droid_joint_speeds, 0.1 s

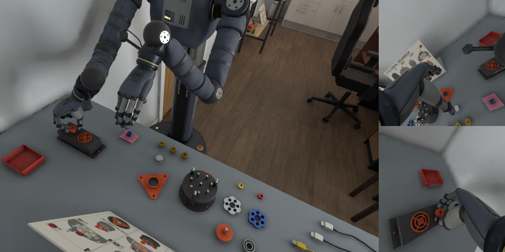R joints 42 4 -39 74 -9 -100 78, 628 -124 73, -1 0 -100, 66 -75 0, 21, tips 15 29 124, 24 64 125, 6 64 126, -10 40 66, -21 39 60. L joints 43 8 -24 107 11 -109 27, 579 117 241, 0 0 -100, -100 0 0, 96, tips 15 12 123, 21 -106 124, 4 -106 125, -13 -107 122, -28 -104 102. Torso joints 787. Base. Camera 958 430 675, -67 -23 -70, -44 89 13

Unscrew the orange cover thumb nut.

[0.01, 0.00, 0.00, -0.03, 0.00, 0.02, 0.00, 0.89, 0.009, 0.145, -0.047, -0.009, -0.069, -0.018, 0.001, -0.077, -0.026, 0.001, -0.001, -0.019, 0.005, 0.000, -0.013, 0.00, 0.00, 0.00, 0.00, 0.00, 0.00, 0.00, 0.00, 0.000, 0.000, 0.000, 0.000, 0.000, 0.000, 0.000, 0.000, 0.000, 0.000, 0.000, 0.000, 0.000, 0.000, 0.000, 0.000, 0.000, 0.000, 0.00]
